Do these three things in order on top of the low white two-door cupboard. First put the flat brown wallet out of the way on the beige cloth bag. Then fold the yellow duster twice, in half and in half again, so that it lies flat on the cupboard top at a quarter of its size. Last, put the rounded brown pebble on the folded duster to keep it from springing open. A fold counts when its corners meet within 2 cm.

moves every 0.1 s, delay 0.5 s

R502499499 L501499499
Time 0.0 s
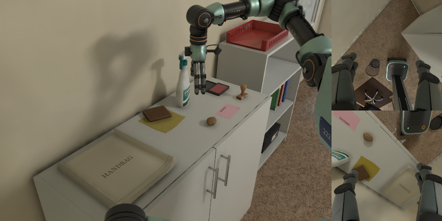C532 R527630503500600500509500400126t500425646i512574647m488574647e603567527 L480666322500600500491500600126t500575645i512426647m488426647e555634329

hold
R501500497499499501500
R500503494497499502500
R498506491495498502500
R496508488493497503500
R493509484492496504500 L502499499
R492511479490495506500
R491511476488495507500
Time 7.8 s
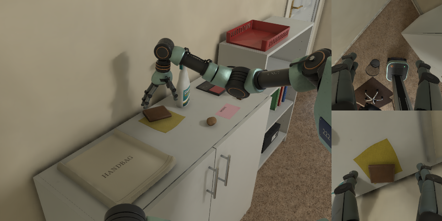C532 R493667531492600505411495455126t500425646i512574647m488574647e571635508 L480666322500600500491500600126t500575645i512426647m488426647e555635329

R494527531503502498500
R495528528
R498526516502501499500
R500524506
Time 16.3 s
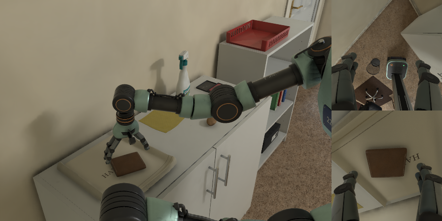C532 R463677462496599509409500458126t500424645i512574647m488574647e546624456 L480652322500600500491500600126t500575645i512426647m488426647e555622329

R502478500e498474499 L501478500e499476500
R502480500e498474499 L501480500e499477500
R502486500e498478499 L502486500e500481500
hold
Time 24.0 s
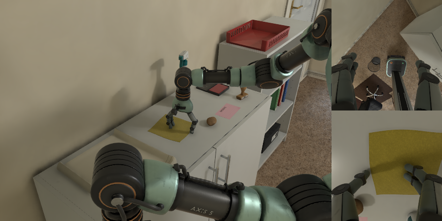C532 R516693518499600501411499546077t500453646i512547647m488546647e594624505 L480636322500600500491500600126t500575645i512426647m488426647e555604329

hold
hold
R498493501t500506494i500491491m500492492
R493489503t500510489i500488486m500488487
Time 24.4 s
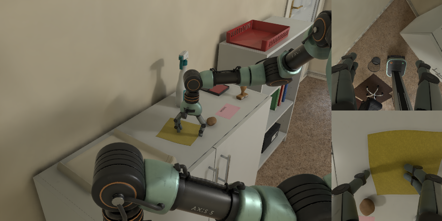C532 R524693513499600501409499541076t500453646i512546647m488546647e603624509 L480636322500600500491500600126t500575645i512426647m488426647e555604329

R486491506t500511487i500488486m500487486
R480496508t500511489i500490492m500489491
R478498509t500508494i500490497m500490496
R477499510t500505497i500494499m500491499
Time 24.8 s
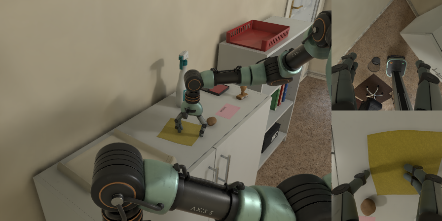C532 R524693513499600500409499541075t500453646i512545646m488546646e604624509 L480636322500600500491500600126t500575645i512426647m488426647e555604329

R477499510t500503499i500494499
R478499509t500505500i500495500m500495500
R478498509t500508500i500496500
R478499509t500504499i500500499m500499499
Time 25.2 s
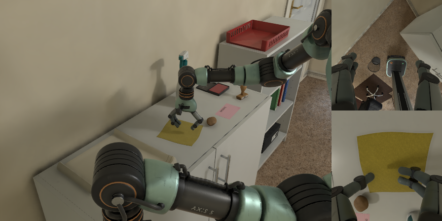C532 R517690516500600500409500541043t500468631i512529631m488529631e598624507 L480636322500600500491500600126t500575645i512426647m488426647e555604329

R480500508t500501500i500499500m500499500
R484503507t500499500i500498500m500499500
R491506504501500500500t500502499i500496499m500497499
R497509501t500501500i500499500m500499500
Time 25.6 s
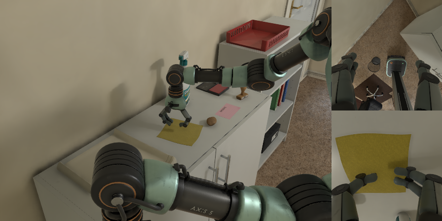C532 R507690520500600500409500541030t500474629i512522631m488521631e586624502 L480636322500600500491500600126t500575645i512426647m488426647e555604329

R500510499t500502500i500501500m500501500
R502508499t500501501
R502506499500500500500
R502505499
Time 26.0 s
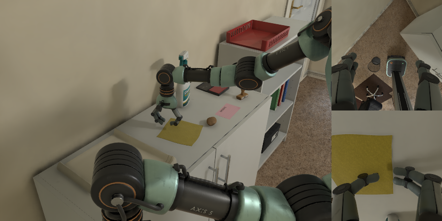C532 R499692524500600500409500541026t500477629i512520630m488519631e574620497 L480636322500600500491500600126t500575645i512426647m488426647e555604329

R501502499
hold
hold
R502490499
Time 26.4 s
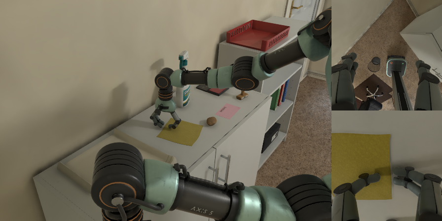C532 R498696524500600500409500541024t500479629i512520630m488520630e571619495 L480636322500600500491500600126t500575645i512426647m488426647e555604329

R501483499
R499487501
R497496501
R498504500
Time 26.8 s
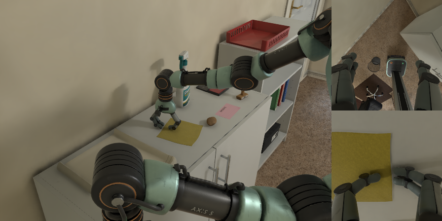C532 R498697524500600500409500541024t500479629i512520630m488520630e569618494 L480636322500600500491500600126t500575645i512426647m488426647e555604329

R500509499
R501509499
R502506499
hold
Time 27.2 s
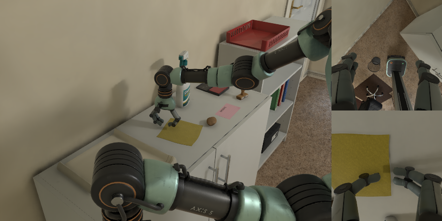C532 R498693525500600500409500541024t500479630i512520630m488520630e571619495 L480636322500600500491500600126t500575645i512426647m488426647e555604329

hold
R502500499
hold
Rt500504501i500496501m500496501
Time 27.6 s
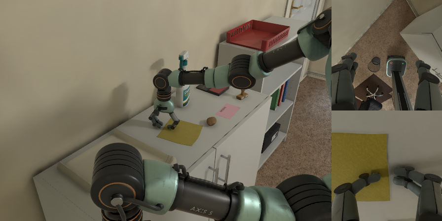C532 R497697525500600500409501541024t500479629i512520630m488520630e567617494 L480636322500600500491500600126t500575645i512426647m488426647e555604329

Rm500495500
R503500499t500504500i500495500
R504500498t500503500i500495500m500495500
R505500498i500495500m500495500
Rt500502500i500495500m500495500
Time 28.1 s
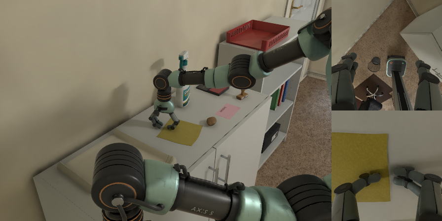C532 R497697525500600500409500541022t500480629i512519630m488519630e567617493 L480636322500600500491500600126t500575645i512426647m488426647e555604329

R504500499t500503500i500495500m500495500
R504500498i500495500m500495500
R504500498t500503501i500496501m500495501
R504500498t500503501i500496501m500496501
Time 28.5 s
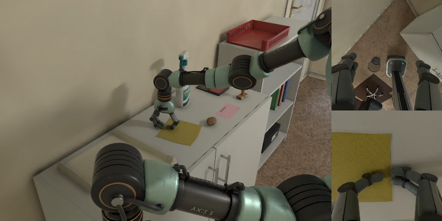C532 R497697525500600500409500541012t500485629i512514630m488514630e568617493 L480636322500600500491500600126t500575645i512426647m488426647e555604329

R504500499t500504501i500495500m500495500
R505500499t500504501i500495500m500495500
Rt500504501i500495500m500495500
R505501498t500501499i500498499m500498499
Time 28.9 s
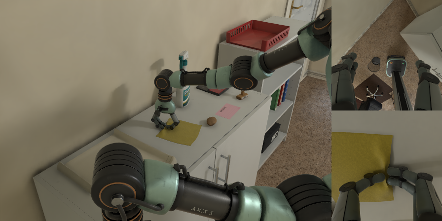C532 R498697524500600500409500541003t500488629i512508630m488508630e569618494 L480636322500600500491500600126t500575645i512426647m488426647e555604329

Rt500503497i500496497m500496497
R505502498t500504497i500495497
R504501498
hold
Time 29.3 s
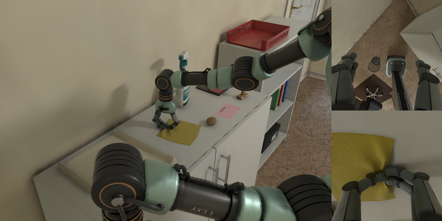C532 R498697524500600500409500541000t500491630i512505632m488504631e570619494 L480636322500600500491500600126t500575645i512426647m488426647e555604329

hold
hold
R505494499502500505500
R507487498505500510500
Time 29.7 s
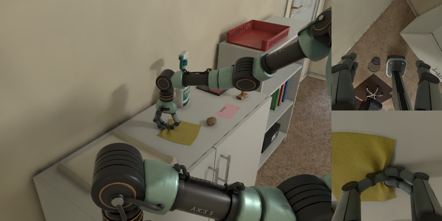C532 R499697524500600500409500541000t500491629i512505631m488503631e571620495 L480636322500600500491500600126t500575645i512426647m488426647e555604329

R509481497506500514500
R510479495506500516500
R512481494507500517500
R512485493507500517500
R512488493507500516500
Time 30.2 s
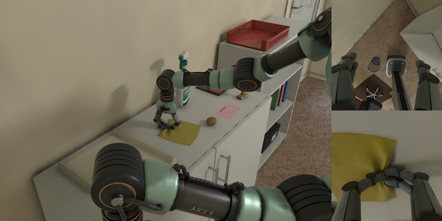C532 R500697524498600501409497541000t500491629i512505631m488503631e575621496 L480636322500600500491500600126t500575645i512426647m488426647e555604329

R512490493507500516500
R514492493507500517500
R516493493507499517500
R517496492507499517500
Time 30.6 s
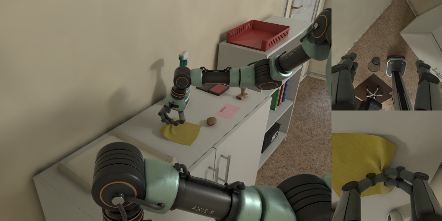C532 R503689523476596511412473539000t500491629i512504631m488503631e596625506 L481635322500600500491500600126t500575645i512426647m488426647e555604329

R518499491507500517500
R519502490507500516500
R519504490506500514500
R519506490504500510500
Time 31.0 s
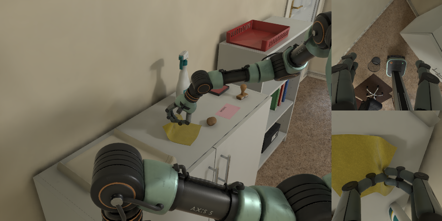C532 R507685520454586522422449535000t500491629i512504631m488503631e613620514 L480636322500600500491500600126t500575645i512426647m488426647e555604329

R517507491
R514508494499500497500
R509507496496500491500
R504504498496500492500
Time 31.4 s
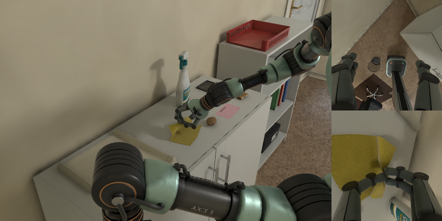C532 R514684517435570529436429528000t500491629i512504631m488503631e626617515 L480636322500600500491500600126t500575645i512426647m488426647e555604329

hold
R502499500500500499500
hold
hold
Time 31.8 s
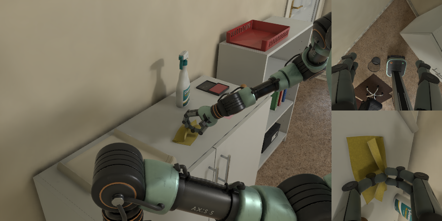C532 R521688513430565531441424526000t500492629i512504631m488503631e633619512 L480636322500600500491500600126t500575645i512426647m488426647e555604329

R501499499
hold
Rt500503499i500497498m500498499
R502499499t500496500i500505499m500506500
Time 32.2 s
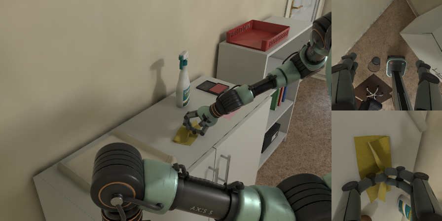C532 R522689513435571529436429529000t500492629i512504631m488503631e632618514 L480636322500600500491500600126t500575645i512426647m488426647e555604329

R503499499t500488501i500514499m500514500
R503499498500500499500t500485501i500517500m500517500
R503499499499500496500m500514500
R502501499496500491500i500507500
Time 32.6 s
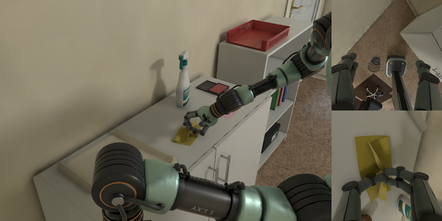C532 R522689513435571529436429529000t500492629i512504631m488503631e632618513 L480636322500600500491500600126t500575645i512426647m488426647e555604329

R502502499494500486500t500498499
R501503500492500483500
R502504499492500482500
R502504499492500482500
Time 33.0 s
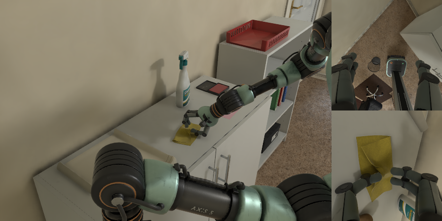C532 R522689512436571529435430529021t500479630i512518631m488517631e632618513 L480636322500600500491500600126t500575645i512426647m488426647e555604329

R502503498492500482500
R503503498492500483500
R505504498493500483500
R507505497493500483500
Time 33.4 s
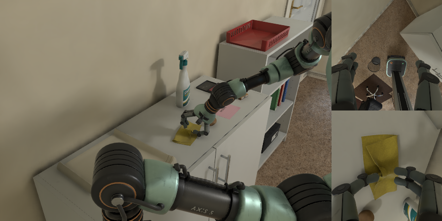C532 R523691512452585521422448535029t500476629i512522631m488522631e626616516 L480636322500600500491500600126t500575645i512426647m488426647e555604329

R510504494494500486500
R514501493496500490500
R517498493497500493500
R518497493498500495500
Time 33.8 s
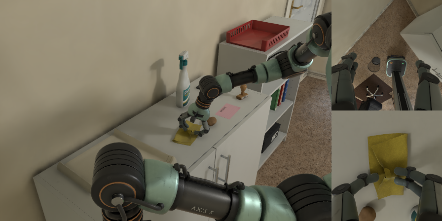C532 R524694512476596510412474539029t500476629i512522631m488522631e617619515 L480636322500600500491500600126t500575645i512426647m488426647e555604329

R517493493498500496500
R513485494499500497500
R507480497499502498500
R502479500500506499500
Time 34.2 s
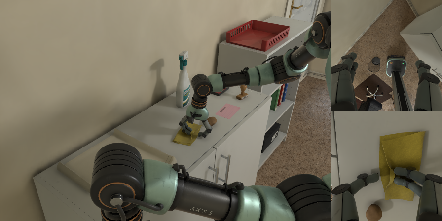C532 R529696509494600503409494541029t500476629i512522631m488522631e611623511 L480636322500600500491500600126t500575645i512426647m488426647e555604329

R500483502500510500500
R500489503500515500500
R500493502500518500500
R499494502500519500500
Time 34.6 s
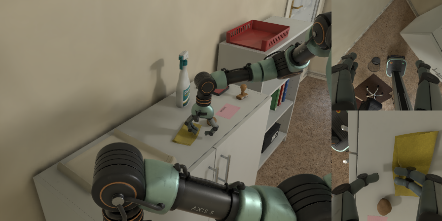C532 R535692507499600500409499541029t500476629i512522631m488522631e613619514 L480636322500600500491500600126t500575645i512426647m488426647e555604329

R499495502500519500500
R499495502500519500500
R499495502500519500500
R498495503500520500500
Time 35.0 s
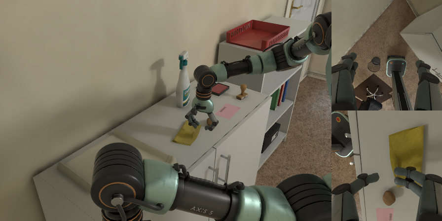C532 R535686508500600500419500559029t500476629i512522631m488522631e613613519 L480636322500600500491500600126t500575645i512426647m488426647e555604329

R498496503500519500500
R499496503500519500500
R499495503500519500500
R499495503500519501500
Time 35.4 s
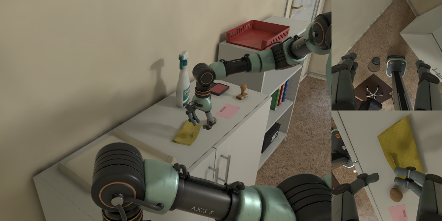C532 R534684509500600500436500577029t500476629i512522631m488522631e612612519 L480636322500600500491500600126t500575645i512426647m488426647e555604329

R499496502501518501500
R499496502501519500500
R498495502500519500500
R498495503500519500500
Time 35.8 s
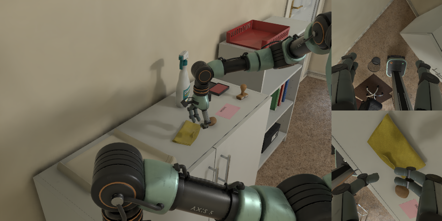C532 R532683510501600500461501592029t500476629i512522631m488522631e611612520 L480636322500600500491500600126t500575645i512426647m488426647e555604329

R498495503500519500500
R499496503500519500500
R499496503500519500500
R499495503500519500500
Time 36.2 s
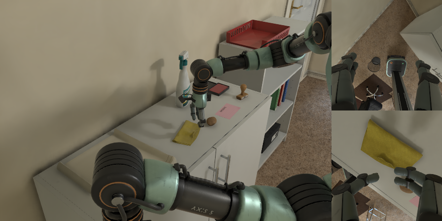C532 R531682512500600500488500599029t500476629i512522631m488522631e610611520 L480636322500600500491500600126t500575645i512426647m488426647e555604329

R499495502500517500500
R499496501500514501500
R500497501501510501500
hold
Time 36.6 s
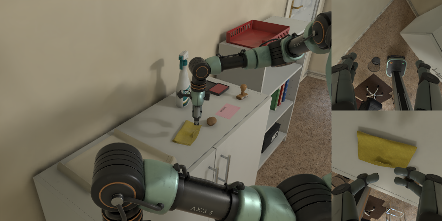C532 R530680513500600500516500599029t500476629i512522631m488522631e609610521 L480636322500600500491500600126t500575645i512426647m488426647e555604329

R501498499500501500500
R501498499
hold
R502501502t500502500i500499500m500499500
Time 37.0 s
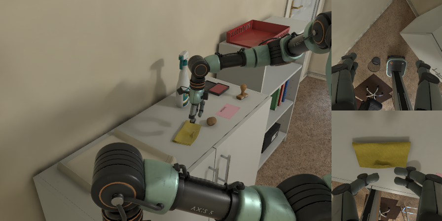C532 R529679514500600500539500592029t500476629i512522631m488522631e608610521 L480636322500600500491500600126t500575645i512426647m488426647e555604329

R503505508
R503510515
R504515522499501500500m500499500
R504519527498501501500
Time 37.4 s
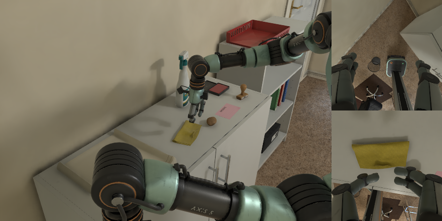C532 R529679515500600500541500591029t500476629i512522631m488522631e608610521 L480636322500600500491500600126t500575645i512426647m488426647e555604329

R504520527
R504520521
R503519512500501501500
R502515503
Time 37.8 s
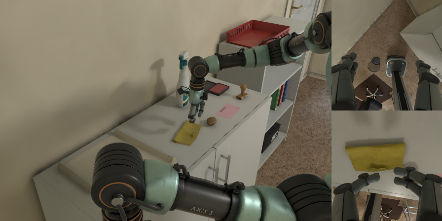C532 R529682519500600500541500591026t500478629i512521631m488522631e608610521 L480636322500600500491500600126t500575645i512426647m488426647e555604329

R501511500
R501507499
R502506499
R502503500
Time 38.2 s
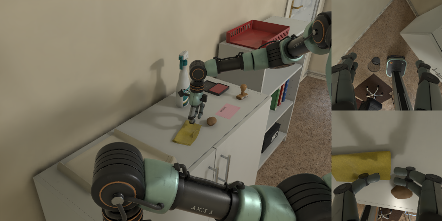C532 R531692530499600497542503591026t500478629i512521631m488521630e608612520 L480636323500600500491500600126t500575645i512426647m488426647e555604329

R501501500
hold
R501500499
hold
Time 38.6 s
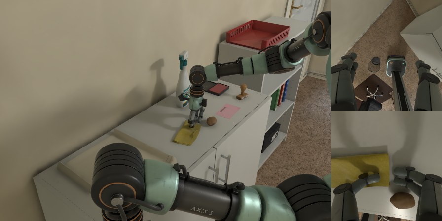C532 R531697530499600497542503590026t500478629i512521631m488521630e607615517 L480636322500600500491500600126t500575645i512426647m488426647e555604329

Rt500504501i500495501m500495501
R501500498i500495500m500495500
R500500497i500495500m500495500
Rt500503500i500495500m500495500
R501500497i500495500m500495500
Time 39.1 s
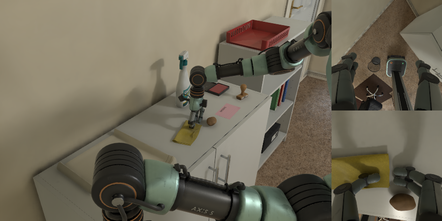C532 R531697530499600498542503591025t500478629i512521630m488521630e607616516 L480636322500600500491500600126t500575645i512426647m488426647e555604329

R501500497t500502500i500495500m500495500
R501500497t500503500i500495500m500495500
R500500497i500495500m500495500
R500500497t500503501i500495500m500495500
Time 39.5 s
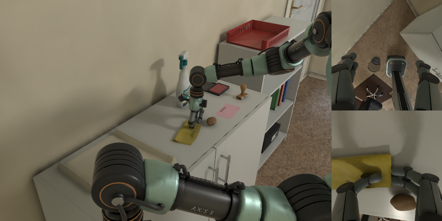C532 R530697530499600498542503591016t500483629i512516630m488516630e607616516 L480636322500600500491500600126t500575645i512426647m488426647e555604329

R500500497t500504501i500495500m500495500
R501500496t500504501i500495500m500495500
R501500497t500504501i500495500m500495500
R501500497t500504501i500495500m500495500
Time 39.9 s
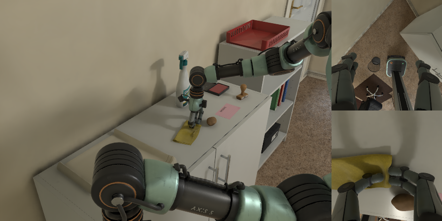C532 R530697529499600498542503591007t500486629i512510630m488510630e607617516 L480636322500600500491500600126t500575645i512426647m488426647e555604329

Rt500499500i500499499m500499499
R501501497t500502499i500497498m500497498
R500501497t500503498i500496497m500496497
R500500497i500496498m500496498
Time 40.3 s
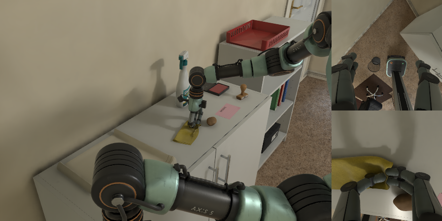C532 R530697528498600498542503591000t500490629i512505631m488506631e606617515 L480636322500600500491500600126t500575645i512426647m488426647e555604329

hold
R502500498
hold
hold
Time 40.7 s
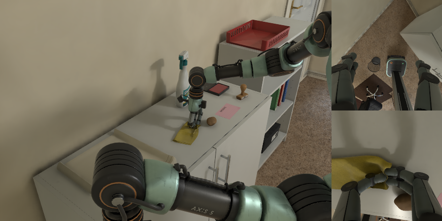C532 R529697528499600498542503591000t500491629i512504631m488505631e606617515 L480636322500600500491500600126t500575645i512426647m488426647e555604329

R500492496504500497500
R499484492509500495500
R497478489513500494500
R496477487515500494500
R495479484516500493500
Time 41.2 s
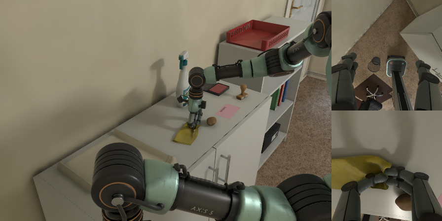C532 R529697527498600498542503591000t500491629i512504631m488504631e606618515 L480636322500600500491500600126t500575645i512426647m488426647e555604329

R493482481517500492500
R492486479518500492500
R491489477518500492500
R490494475518500492500
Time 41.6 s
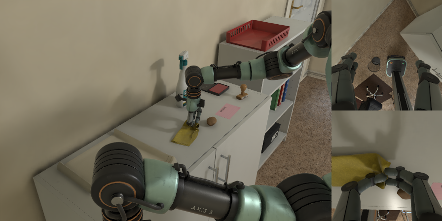C532 R528691525505599511542488590000t500491629i512504631m488504630e605620513 L480636322500600500491500600126t500575645i512426647m488426647e555604329

R490498474517500492500
R491503475511500495500
R492506477
R493510482498499501500
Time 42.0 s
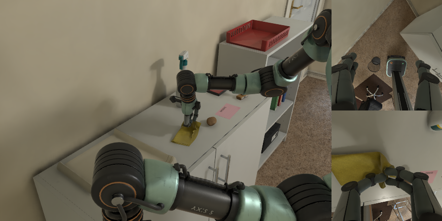C532 R525684518516592535539462584000t500491629i512504631m488503630e597630500 L480636322500600500491500600126t500575645i512426647m488426647e555604329

R494511486494499503500
R496511490491500504500
R498510492490500505500
R500506496
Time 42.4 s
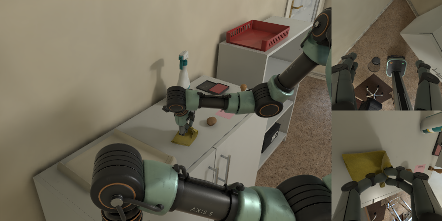C532 R520684508524583551535444575000t500491629i512504631m488503630e587637479 L480636322500600500491500600126t500575645i512426647m488426647e555604329

hold
R501499499499500500500
hold
hold
